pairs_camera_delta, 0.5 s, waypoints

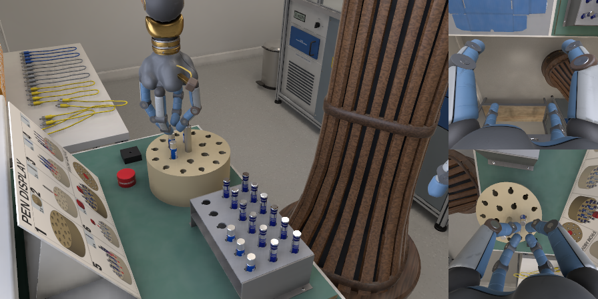R -125 -61 948, -1 83 55, -98 -13 17, 20, tips 0 -20 178, 19 0 178, 0 20 178, -20 -1 178. L 391 69 506, -1 83 56, -95 -19 26, 195, tips 0 110 179, 110 0 179, 0 -110 179, -110 0 179. Camera 1482, 1 -83 -56

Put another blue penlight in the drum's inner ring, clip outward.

R: position x=+51 y=+9 z=-109 rotation rx=+0.1 ry=+4.1 rz=+2.7 grip=+3 thumb thumb_x=+0 thumb_y=-1 thumb_z=+0 index index_x=+2 index_y=+0 index_z=+1 middle middle_x=+0 middle_y=+1 middle_z=+1 ring ring_x=-1 ring_y=+0 ring_z=+0 | L: position x=+0 y=+1 z=+0
